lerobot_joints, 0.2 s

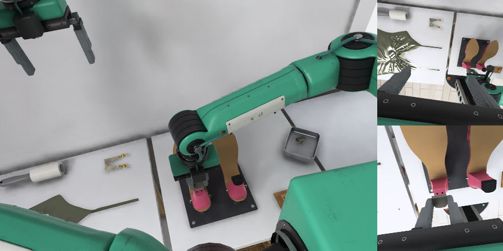R joints 83 -15 -99 86 -97 82 -82, 396 240 973, 1 0 -100, 8 -100 0, 27. L joints 119 68 -90 96 104 -115 31, 517 461 1321, 0 0 -100, 0 -100 0, 110. Torso joints 726. Camera 30 248 1612, 66 -2 -75, -16 -98 -12
{"right_j1.pos": 82.7, "right_j2.pos": -15.4, "right_j3.pos": -99.0, "right_j4.pos": 85.6, "right_j5.pos": -97.1, "right_j6.pos": 82.4, "right_j7.pos": -82.4, "right_grip.pos": 24, "left_j1.pos": 119.0, "left_j2.pos": 67.9, "left_j3.pos": -89.8, "left_j4.pos": 95.6, "left_j5.pos": 104.4, "left_j6.pos": -115.5, "left_j7.pos": 31.1, "left_grip.pos": 100, "t1.pos": 725.6}

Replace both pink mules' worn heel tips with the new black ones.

{"right_j1.pos": 83.5, "right_j2.pos": -15.3, "right_j3.pos": -98.2, "right_j4.pos": 85.8, "right_j5.pos": -96.2, "right_j6.pos": 83.2, "right_j7.pos": -82.4, "right_grip.pos": 0, "left_j1.pos": 118.9, "left_j2.pos": 67.8, "left_j3.pos": -89.9, "left_j4.pos": 95.5, "left_j5.pos": 104.3, "left_j6.pos": -115.4, "left_j7.pos": 30.9, "left_grip.pos": 100, "t1.pos": 725.3}
